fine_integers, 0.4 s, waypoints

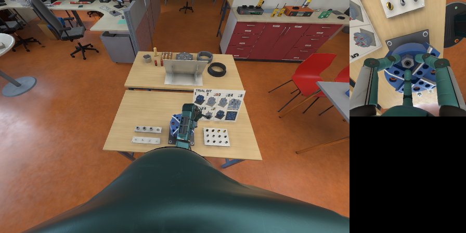R 503 -177 207, 0 0 -100, -60 80 0, 39, tips 0 -28 152, 24 14 153, -24 14 152. Camera 98 -7 962, 53 -5 -85, -9 -100 0
50262,-17695,20661,9898,-29788,13,3903,0,-2779,15206,2411,1392,15251,-2409,1391,15220

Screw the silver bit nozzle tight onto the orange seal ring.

50232,-17692,20386,14085,-28048,34,3884,0,-2824,15212,2447,1424,15191,-2444,1353,15215
